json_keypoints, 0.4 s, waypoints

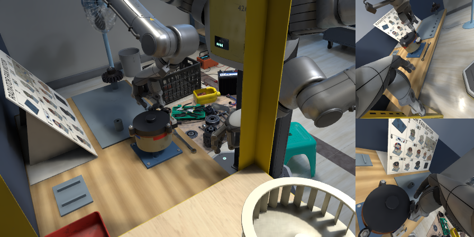R 491 -22 107, 0 0 -100, 36 -93 0, 7, tips 17 34 123, 18 68 123, 7 47 80, -11 43 71. L 429 265 67, 0 0 -100, -56 83 0, 104, tips 9 10 133, 26 -112 134, 7 -112 135, -11 -43 71. Base. Camera 901 583 553, -53 -63 -56, -72 69 -8
{"right": {"points": [490.6, -21.5, 227.2, 485.7, -8.8, 107.1, 495.5, -34.4, 107.2], "thumb": [16.9, 33.8, 122.7], "index": [18.4, 67.9, 123.4], "middle": [6.9, 46.8, 80.1], "ring": [-10.9, 43.4, 71.2]}, "left": {"points": [429.2, 265.8, 187.1, 393.8, 316.6, 67.1, 463.5, 214.4, 67.1], "thumb": [8.8, 10.1, 132.8], "index": [26.1, -112.0, 134.5], "middle": [6.8, -112.4, 135.1], "ring": [-10.6, -43.3, 71.2]}, "base": [0.0, 0.0, 0.000]}

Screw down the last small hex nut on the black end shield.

{"right": {"points": [490.0, -21.8, 226.7, 479.9, -12.6, 106.7, 500.7, -31.5, 106.8], "thumb": [16.9, 34.5, 122.6], "index": [18.3, 67.7, 123.3], "middle": [6.9, 47.1, 79.8], "ring": [-10.8, 43.5, 70.5]}, "left": {"points": [428.9, 265.6, 187.3, 393.7, 316.2, 67.3, 463.1, 214.5, 67.3], "thumb": [8.4, 10.3, 133.4], "index": [26.1, -112.1, 134.5], "middle": [7.2, -113.2, 135.5], "ring": [-10.6, -43.3, 71.3]}}
